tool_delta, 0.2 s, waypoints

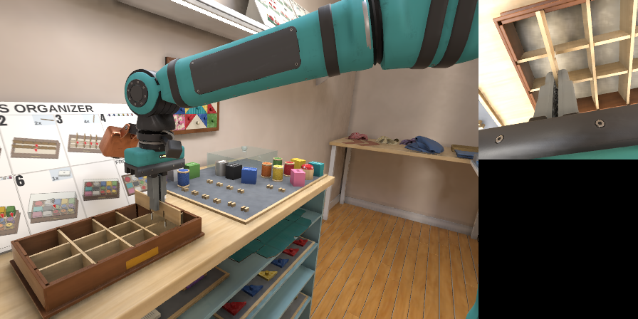R -164 217 499, -1 100 1, -62 0 -79, 3. Camera 1136, 1 22 97, 100 -4 0

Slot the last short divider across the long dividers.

R500501501500500500497
